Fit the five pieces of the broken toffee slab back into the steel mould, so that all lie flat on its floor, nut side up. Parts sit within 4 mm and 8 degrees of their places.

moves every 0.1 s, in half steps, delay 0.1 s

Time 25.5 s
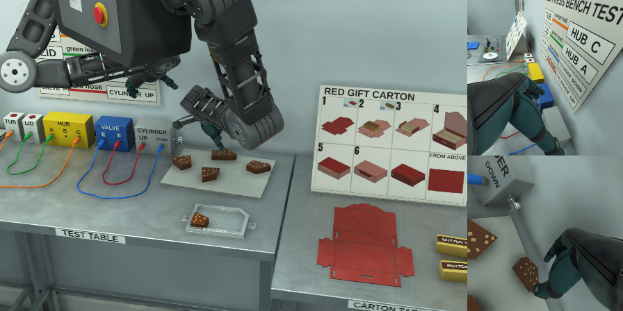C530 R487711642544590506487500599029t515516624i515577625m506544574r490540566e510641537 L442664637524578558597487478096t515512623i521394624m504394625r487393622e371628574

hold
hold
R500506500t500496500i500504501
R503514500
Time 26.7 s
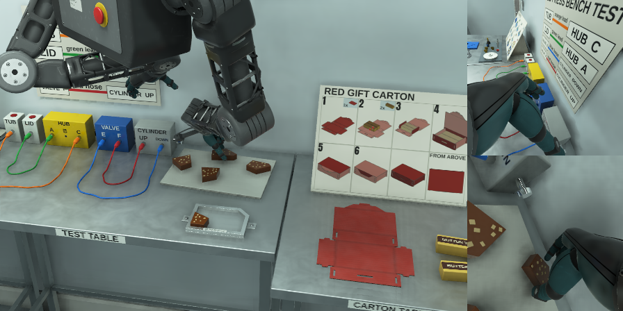C530 R489721643546589506487500599035t515513624i515581625m506544574r490540566e506641540 L442665637524578558597487478096t515512623i521394624m504394625r487393622e371628574

R500500500
hold
Rt500506500i500495500
hold
Ri500495500
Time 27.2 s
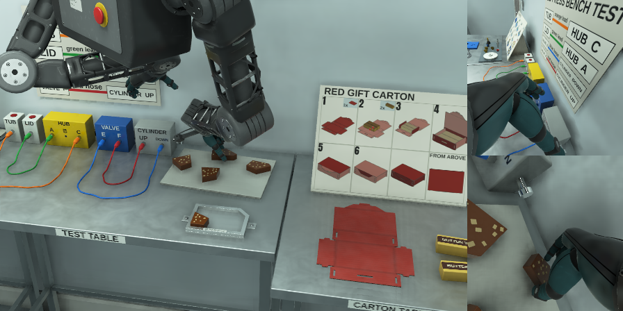C530 R489721643545589506488500599031t515515625i515578625m506544574r490540566e506641540 L442665637524578558597487478096t515512623i521394624m504394625r487393622e371628574

Rt500504500i500495500
Rt500504500i500495500
Rt500504500i500495500
R500498500t500502500i500498500
R500492500t500506499i500494499m500500499r500500498
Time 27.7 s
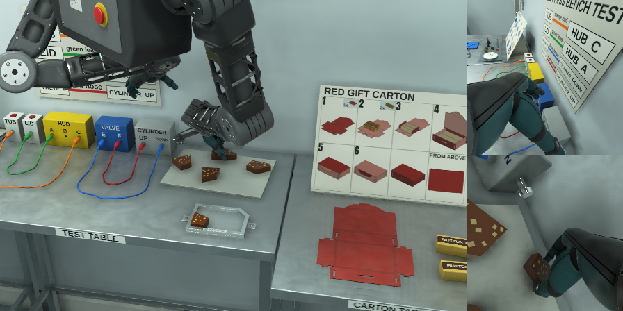C530 R489721643545589506488500599024t515519625i515573626m506544574r490540566e506641540 L442665637524578558597487478096t515512623i521394624m504394625r487393622e371628574

R501484498500498500500t500509498i501492498m500500497r500500497
R503474481500490500500
R506468455500480500500t500510498i501490498m500500497r500500497
R510474422500466500500m500500497r500500497e581490425
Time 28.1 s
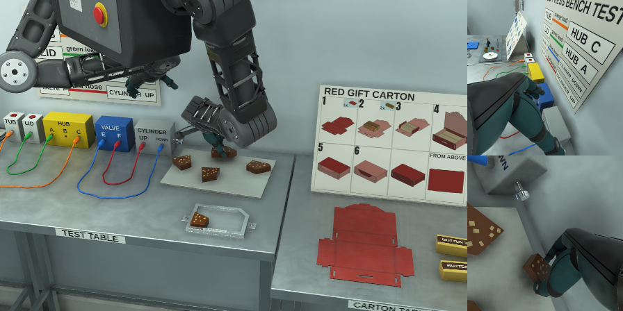C530 R489718642545589507484500599023t515520624i515573625m506544572r490540564e509642538 L442664637524578558597487478096t515512623i521394624m504394625r487393622e371628574

R511482400500454500500t501509499m500500497e600476412
R514488384498446499500m500500497r500500497
R513494375499444502500
R514498374499444502500i501491499m500500497r500501497
